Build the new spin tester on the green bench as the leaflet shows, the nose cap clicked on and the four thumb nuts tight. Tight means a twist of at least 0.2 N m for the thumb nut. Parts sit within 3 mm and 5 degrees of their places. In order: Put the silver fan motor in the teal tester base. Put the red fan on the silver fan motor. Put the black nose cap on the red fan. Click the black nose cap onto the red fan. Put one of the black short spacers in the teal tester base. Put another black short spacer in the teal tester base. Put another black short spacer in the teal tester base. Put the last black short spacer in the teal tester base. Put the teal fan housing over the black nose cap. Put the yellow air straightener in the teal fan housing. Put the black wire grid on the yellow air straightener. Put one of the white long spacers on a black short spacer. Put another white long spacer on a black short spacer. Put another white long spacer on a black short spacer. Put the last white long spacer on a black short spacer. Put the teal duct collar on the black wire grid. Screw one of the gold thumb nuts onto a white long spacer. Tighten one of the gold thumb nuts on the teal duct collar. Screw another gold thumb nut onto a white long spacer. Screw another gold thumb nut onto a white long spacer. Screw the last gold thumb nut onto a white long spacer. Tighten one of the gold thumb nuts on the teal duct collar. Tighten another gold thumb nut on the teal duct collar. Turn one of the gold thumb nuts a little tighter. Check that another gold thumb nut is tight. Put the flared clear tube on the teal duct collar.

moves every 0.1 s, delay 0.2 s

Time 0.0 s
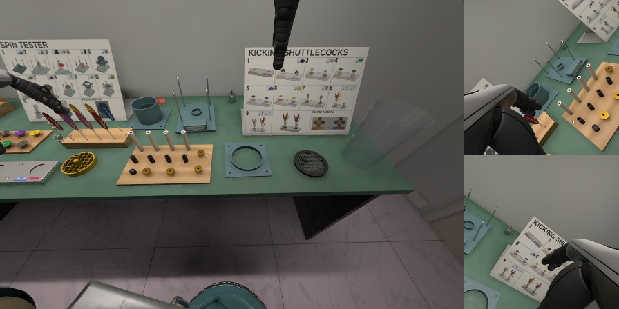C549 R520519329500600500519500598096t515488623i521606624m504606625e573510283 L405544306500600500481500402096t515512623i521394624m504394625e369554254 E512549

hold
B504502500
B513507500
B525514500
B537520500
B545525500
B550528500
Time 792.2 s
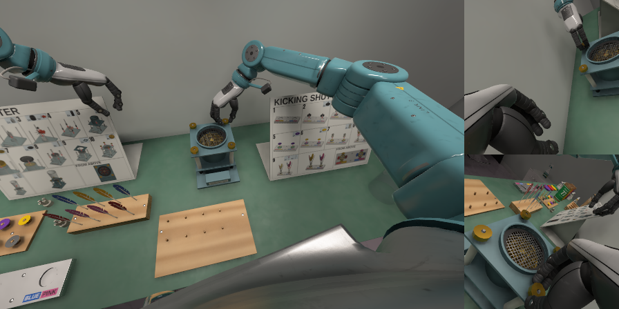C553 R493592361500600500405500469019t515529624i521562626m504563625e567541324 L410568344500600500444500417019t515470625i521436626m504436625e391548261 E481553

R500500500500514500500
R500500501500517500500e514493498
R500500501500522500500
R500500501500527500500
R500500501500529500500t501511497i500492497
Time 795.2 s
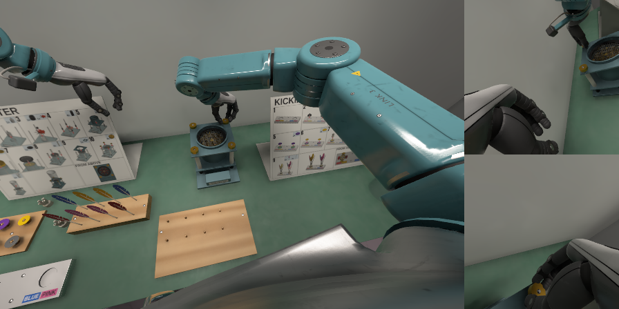C553 R492592362500600501579500562017t516530623i521561625m505563625e541532323 L410568344500600500444500417019t515470625i521436626m504436625e391548261 E481553

R500500498499506500500
hold
hold
Rt499509498i500493498m500497499
Rt500503499i500498499m500499499
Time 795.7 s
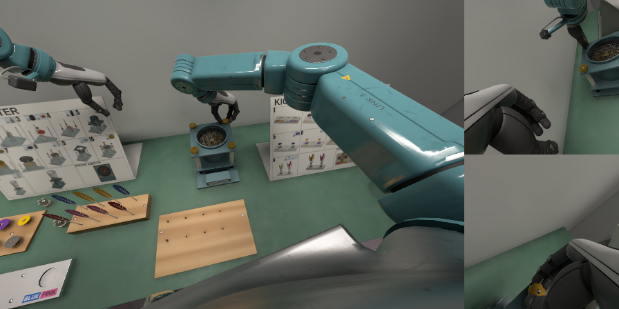C553 R493592362500600501587499549018t516529624i522562625m504563625e537534322 L410568344500600500444500417019t515470625i521436626m504436625e391548261 E481553

Rt500499500i500501500m500501500
Rt500499500i499501500m500501500
Rt500499500i499502500m500502500
Rt500498500i500502500m500503500
Rt500496500i500503500m500504500
Ri500503500
Rt500499500i500502500
Rt499500500i500503500m500501500
Rt499500500m500501500
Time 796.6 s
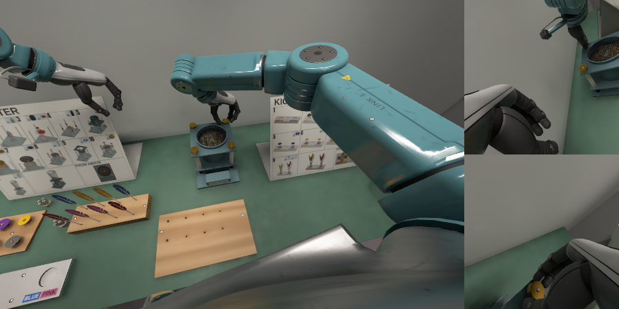C553 R492592362500600500587500550028t517525624i521567625m504568625e537534322 L410568344500600500444500417019t515470625i521436626m504436625e391548261 E481553

Rt499499500i500502500
hold
Rt499499501
hold
Rm500501500
R500499500500498500500
R500498500500495500500
R500496500500491500500
R500496500500486500500
R500497500500478500500e519490504
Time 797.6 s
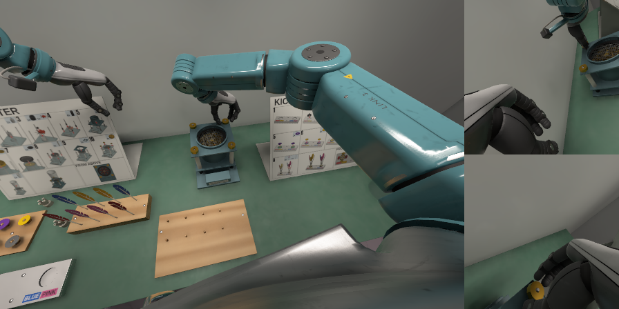C553 R492592362500600500584500554031t515524625i521570625m504570625e538533322 L410568344500600500444500417019t515470625i521436626m504436625e391548261 E481553

R500499500500469500500
R500499499500462500500
R500499499500460500500
R500500499500460500500e535493501
R500500499499461500500
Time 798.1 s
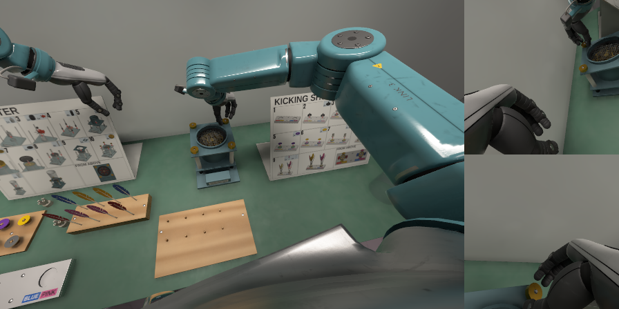C553 R492591362500600501553499585031t515524625i521570625m504570625e549529324 L410568344500600500444500417019t515470625i521436626m504436625e391548261 E481553

R500500499499461500500
R500500500499460500500e534499496
R500500500500460500500
R501500499500461501500
R501501499499461501500
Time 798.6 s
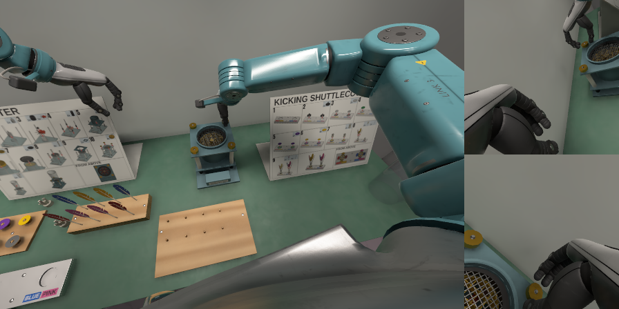C553 R492591362501600500475500597031t515524625i521570625m504570625e567528324 L410568345500600500444500417019t515470625i521436626m504436625e391549261 E481553

R501500500499460500500e518500496
R501500500500460500500
R501500500500461500500
R501499501500462500500
R500500500500461500500
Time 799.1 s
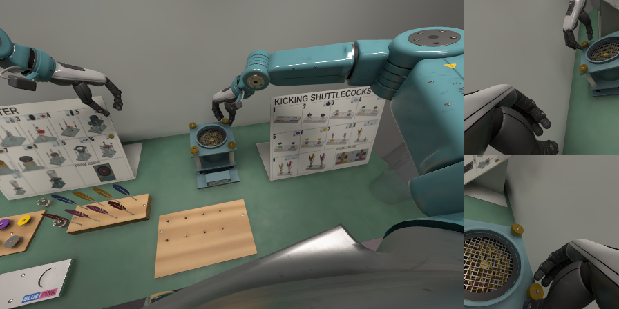C553 R493591361501600501417500556031t515524625i521570625m504570625e579528322 L410568344500600500444500417019t515470625i521436626m504436625e391548261 E481553

R500501500500464500500
R500502500499471500500
R500503500500479500500
R501503500500484500500
R501503500500488500500
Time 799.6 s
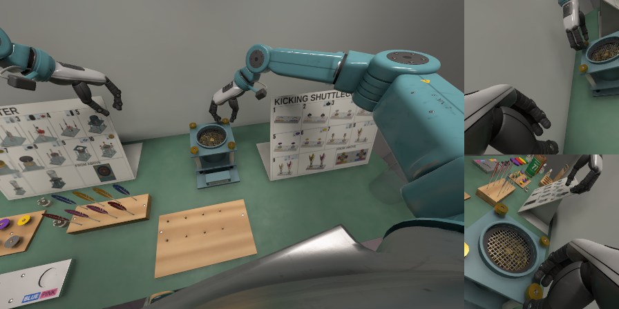C553 R493591361500600500400500499031t515524625i521570625m504570625e575536323 L410568344500600500444500417019t515470625i521436626m504436625e391548261 E481553

R500503500500492500500
R500502500500496500500
hold
hold
hold
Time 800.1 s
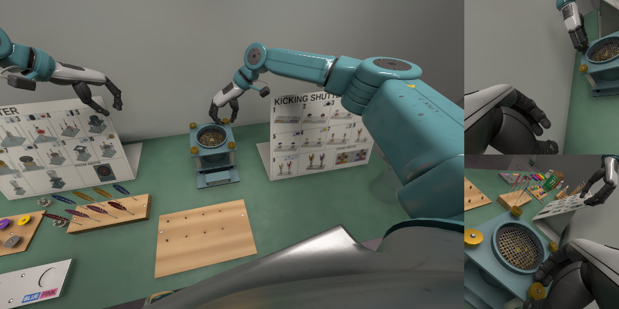C553 R493592361500600500401500483031t515524625i521570625m504570625e571539324 L410568344500600500444500417019t515470625i521436626m504436625e391548261 E481553

Rt500506500i500495500m500496500
hold
Rt500506500i500495500m500496501
Rt500505500i500495500m500496501
Rt500500499i500495500m500495500
Rt500502499i500499499m500499499
Rt501509498i500496499m500498499
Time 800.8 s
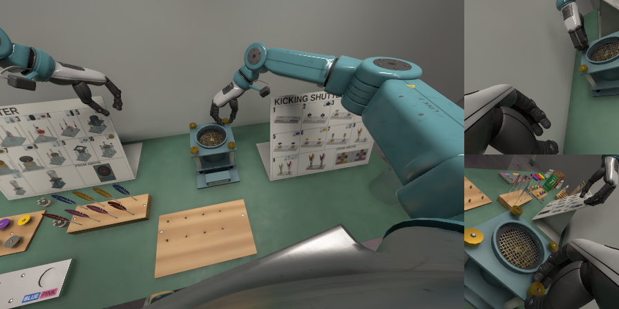C553 R493592361500600500401500483021t515529625i521564626m504566626e571539324 L410568344500600500444500417019t515470625i521436626m504436625e391548261 E481553

Rt501515496i499493497m500497498
R500500500t502518495i499490497m500495498
Rm500494498
hold
hold
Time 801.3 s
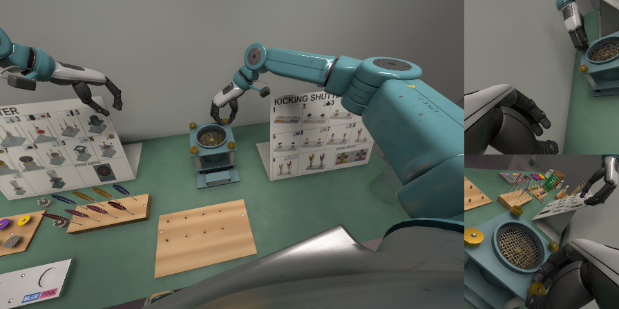C553 R493592361500600500401500483017t515531624i521562625m504565625e571539324 L410568344500600500444500417019t515470625i521436626m504436625e391548261 E481553

R499500500500503500500t501516495
R499500500500508500500e506494499
R499500500500513500500
R499500500500518500500
R499500500500523500500
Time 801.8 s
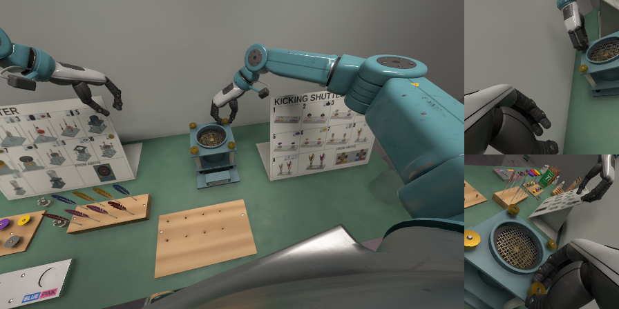C553 R493592361500600500400500491017t515531624i521562625m504564625e572538324 L410568344500600500444500417019t515470625i521436626m504436625e391548261 E481553

R499500500500527500500
R499500500500529500500
R499500501500530500500e505481497
R500500501500530501500
R500500500500530501500
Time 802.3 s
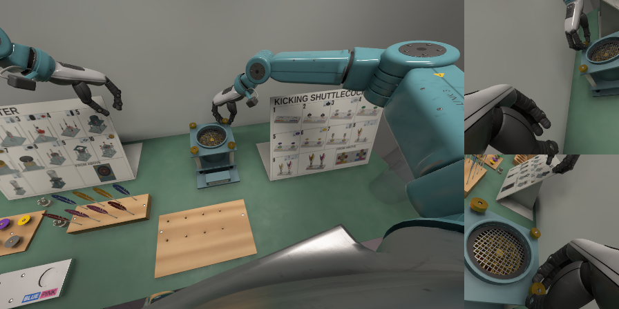C553 R493592361501600500406501535017t515531624i521562625m504564625e578533322 L410568344500600500444500417019t515470625i521436626m504436625e391548261 E481553

R500500501500530500500
R500500501500530500500
R500500501500530500500
R500500501500530500500e485497504
R500500501500530500500
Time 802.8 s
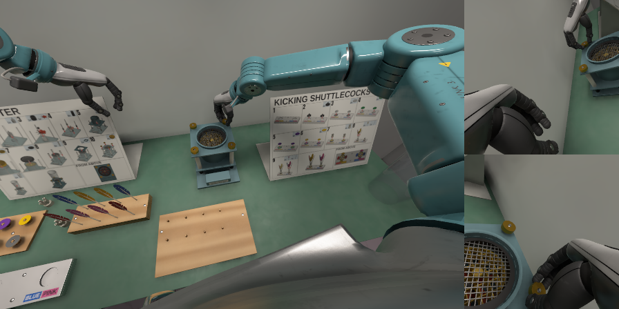C553 R493593361500600500438500578017t515531624i521562625m504565626e577528323 L410569345500600500444500417019t515470625i521436626m504436625e392548261 E481553

R500500501500530500500
R501500501500529500500
R501500501500529500500e476498502
R501500501500530500500
R501500500500530500500
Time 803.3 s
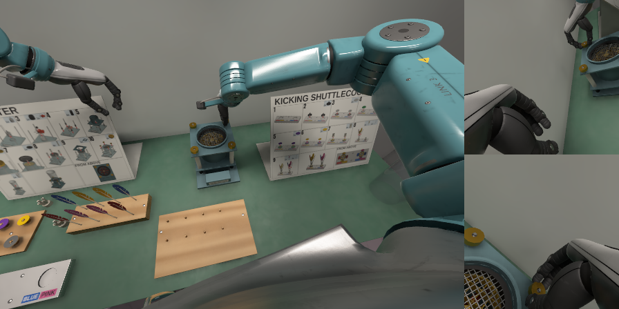C553 R492592361500600500487500599017t515531624i521562625m504564625e568527324 L410568344500600500444500417019t515470625i521436626m504436625e391548261 E481553

R501500500500529500500
R501500500500529499500
R501500500500529499500e472502499
R501500500500530500500
R501500500500530500500
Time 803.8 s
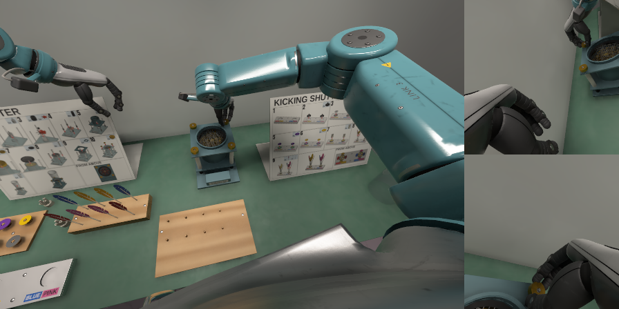C553 R492593362500600500540500592017t516531624i521562625m504564625e554529325 L410569345500600500444500417019t515470625i521436626m504436625e392549261 E481553

R501500500500528500500
R501500500500525500500
R501500500500521500500
R501500500500515500500
R500500500500510500500
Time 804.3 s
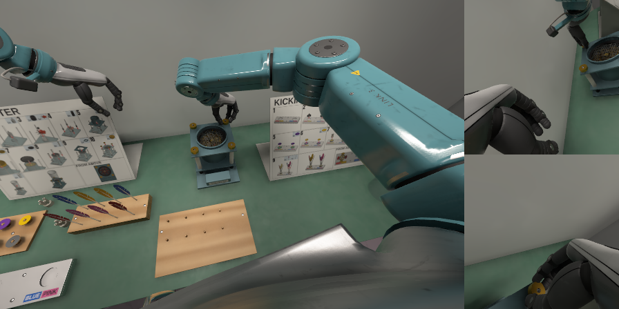C553 R492593362500600501579500561017t516531624i521562625m504564625e541532323 L410569345500600500444500417019t515470625i521436626m504436625e392548261 E481553

R500500499499506500500t499516495
hold
hold
R501500499500499500500
hold
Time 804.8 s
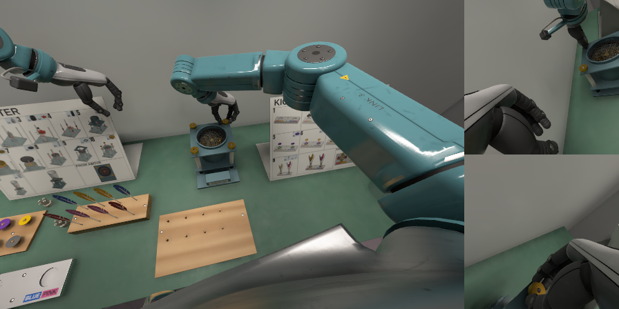C553 R492593362500600500587500549017t515531624i521562625m504564625e536534322 L410569345500600500444500417019t515470625i521436626m504436625e391548261 E481553

hold
Rt500508498i500495499m500497499
Rt500501500i500499500m500499500
Rt500499500i500501500m500501500
Rt500499500i500502500m500502500
Rt499499500i500502500m500503500
Rt499498500i500503500m500503500
Rt499494500i499506500m500504500
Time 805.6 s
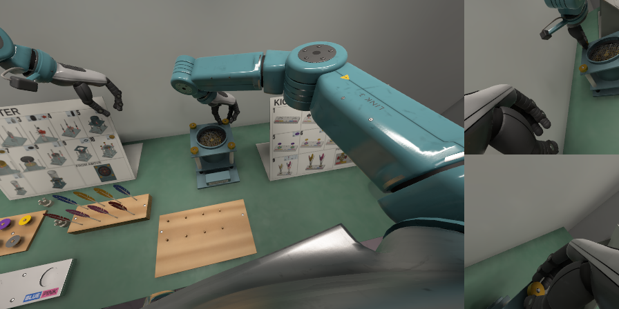C553 R492593362501600501587499550022t516529625i522564626m504566626e536533322 L410569345500600500444500417019t515470625i521436626m504436625e391548261 E481553

hold
Rt500497500i500503500
hold
hold
hold
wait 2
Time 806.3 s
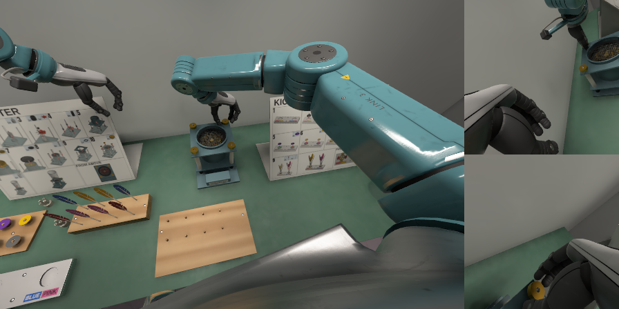C553 R492593362500600500587500550032t515523625i521570626m504570626e536533322 L410568345500600500444500417019t515470625i521436626m504436625e391548261 E481553

R500498500500497500500e502495501
R500497500500493500500
R500496500500488500500
R500496500500482500500
R500498500500473500500
R499499500500465500500e530490504
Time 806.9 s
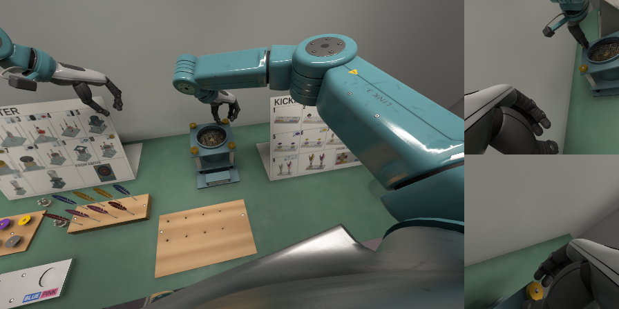C553 R492591362500600500579499561032t515523625i521570626m504570626e539531323 L410568344500600500444500417019t515470625i521436626m504436625e391548261 E481553

R499500500500461500500
R500500499499461500500
R500500499499461500500e536494501
R500500499500460500500
R501500499500460500500
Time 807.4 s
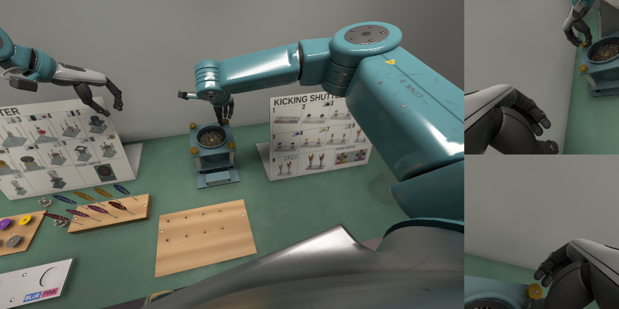C553 R492591362501600500526500597031t515524625i521570626m504570626e554527325 L410568345500600500444500417019t515470625i521436626m504436625e391548261 E481553

R501499499499461500500e534499495
R501500499499461500500
R500500499500460501500
R500502500499460501500
R501500501499461500500e515501497
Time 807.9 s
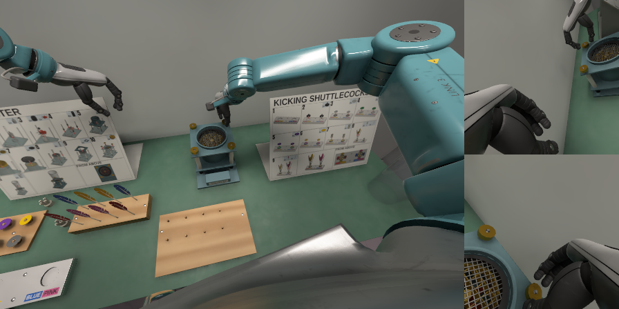C553 R492592362501600501455500589032t515524625i521570626m504570626e571527324 L410569345500600500444500417019t515470625i521436626m504436625e391548262 E481553

R501499500500461500500
R500499500500462500500
R501500501500462500500
R501501500500462500500
R500501500500467500500
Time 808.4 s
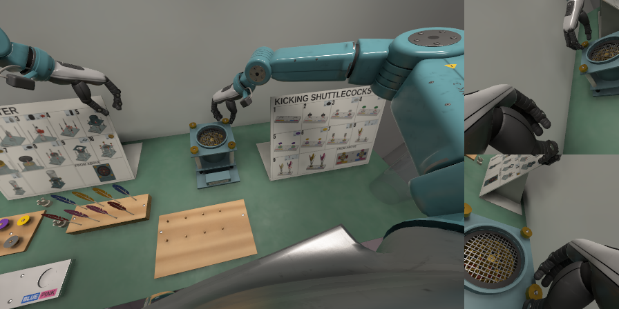C553 R493590361501600501408501538032t515524625i521570626m504570626e579528322 L410567344500600500444500417019t515470625i521436626m504436625e391548261 E481553

R500502500499475500500
R500502500500482500500
R501503500500486500500e490503501
R501503500500490500500
R500503500500493500500
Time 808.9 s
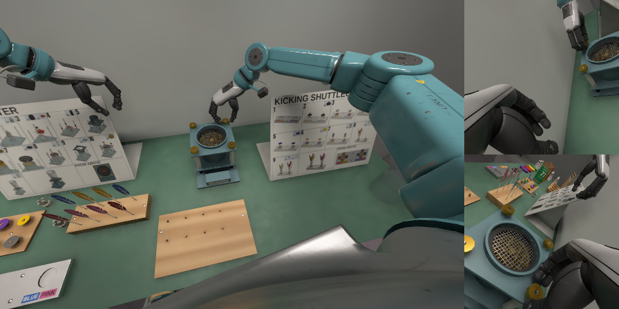C553 R493591361500600501400500491032t515524625i521570626m504570626e574537323 L410568344500600500444500417019t515470625i521436626m504436625e391548261 E481553

hold
hold
hold
Rt500504500i500497500m500497500
Rt500507500i500494500m500494500
Rt500507500i500494500
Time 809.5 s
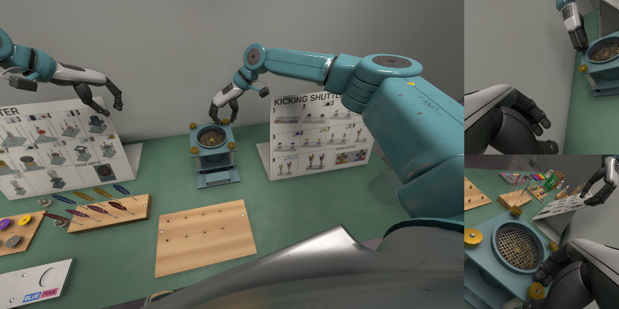C553 R493593361500600500402500483032t515524625i521570626m504570626e571538324 L410568345500600500444500417019t515470625i521436626m504436625e391548261 E481553

Rt500501500i500494500m500494500
Rt500500499i500494499m500494499
Ri500499499m500494499
Rt500508498i500497499m500499499
R501500500t501515497i499494499m500499499
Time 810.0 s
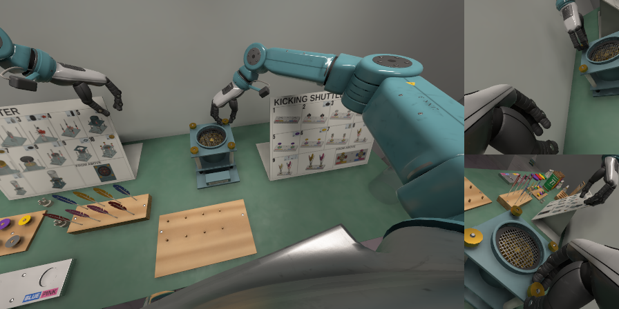C553 R493592361500600500401500483021t515527625i521563626m504563626e571538324 L410568345500600500444500417019t515470625i521436626m504436625e391548261 E481553

Rt501520495i499490497m501496498
Ri499489497m501494498
Rt501513496i500491497m501495498
Rt500512497i500492498
hold
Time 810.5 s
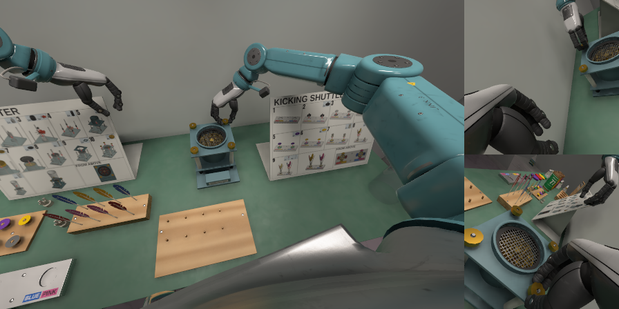C553 R493593361500600500401500483018t516530625i521562626m504563625e571538324 L410568345500600500444500417019t515470625i521436626m504436625e391548261 E481553

Ri499493498
R500500500500503500500
R500500500500510500500
R500500500500517500500
R499500500500519500500
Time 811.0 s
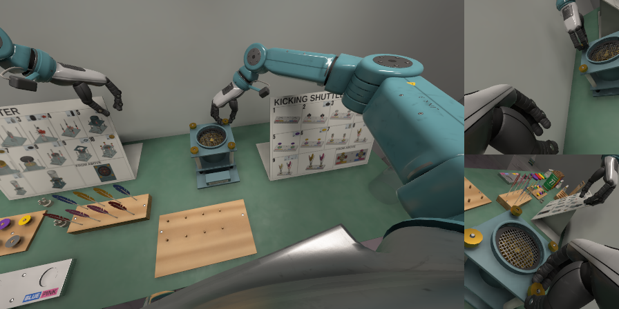C553 R493593361500600500401500484018t515529625i521562626m505562625e571538324 L410568344500600500444500417019t515470625i521436626m504436625e391548261 E481553

R500500501500520500500
R500500501500520500500
R500500501500517500500t503513497e507488498
R500500500500509500500t503514496i500492497
Rt503512497i500493498
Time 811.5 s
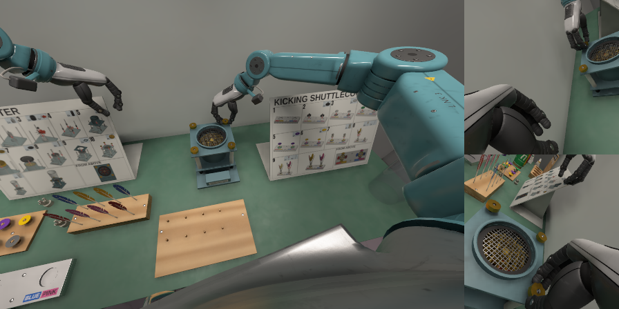C553 R493593361500600500402500518018t514529625i521561625m505563625e577534323 L410568345500600500444500417019t515470625i521436626m504436625e391548261 E481553

hold
Ri499494498
hold
hold
hold
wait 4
